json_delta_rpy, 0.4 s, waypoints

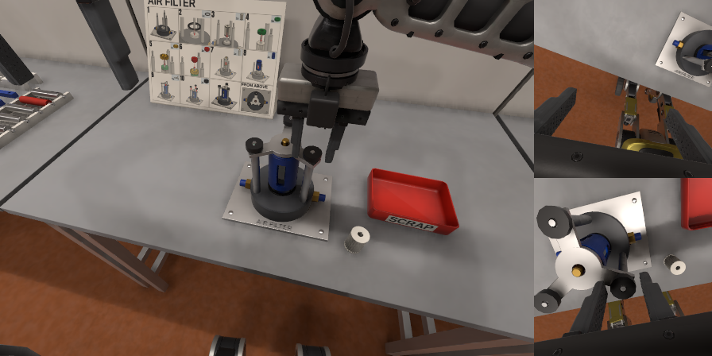R 382 -43 179, 0 -1 -100, -14 -99 1, 41. L 331 229 315, 0 0 -100, 0 -100 0, 110. Base. Head 5 50. Camera 117 7 424, 64 6 -77, 9 -100 0

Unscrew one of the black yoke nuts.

{"left": {"position": {"x": 0.3, "y": -0.1, "z": 0.1}}, "head": {"pan": 0.0, "tilt": -0.1}}
